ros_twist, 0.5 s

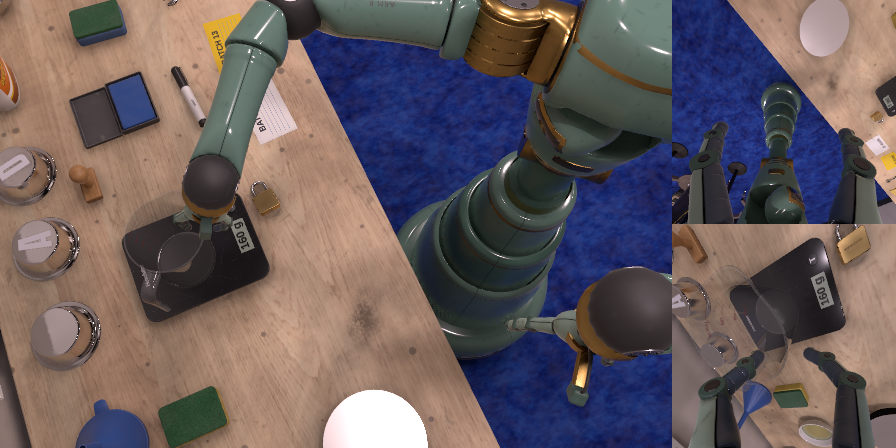R 369 -477 184, 10 -24 -97, -38 89 -26, 30, tips 0 -21 97, 0 20 97. L 399 -10 405, 0 0 -100, 0 -100 0, 83, tips 0 50 96, 0 -49 97. Camera 563 -187 1050, -29 -12 -95, -36 93 -1

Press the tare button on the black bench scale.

right_twist: {linear: {x: -0.146, y: 0.004, z: -0.060}, angular: {x: 0.22, y: 0.10, z: 0.11}}
right_gripper: {position: 0.031}
right_thumb: {thumb_x: 0.000, thumb_y: 0.000, thumb_z: 0.000}
right_index: {index_x: 0.000, index_y: 0.000, index_z: 0.000}
left_twist: {linear: {x: -0.001, y: -0.001, z: 0.000}, angular: {x: 0.00, y: 0.00, z: 0.00}}
left_gripper: {position: 0.083}
left_thumb: {thumb_x: 0.000, thumb_y: 0.000, thumb_z: 0.000}
left_index: {index_x: 0.000, index_y: 0.000, index_z: 0.000}
